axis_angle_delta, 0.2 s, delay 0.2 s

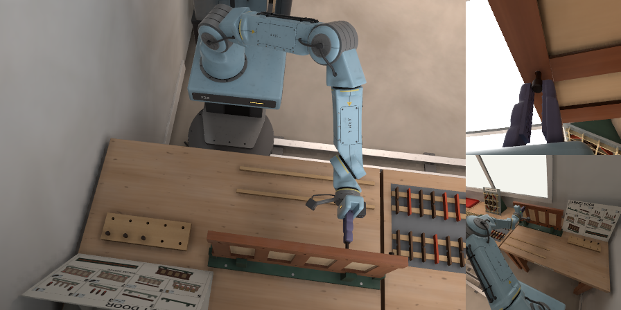R 667 407 251, 100 2 0, 1 0 -100, 11. Base. Camera 940 180 1287, -40 -8 -91, -14 99 -2

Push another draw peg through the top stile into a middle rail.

position: 1.4 0.0 0.0; gripper: 0.0
base: 0.0 0.0 0.0
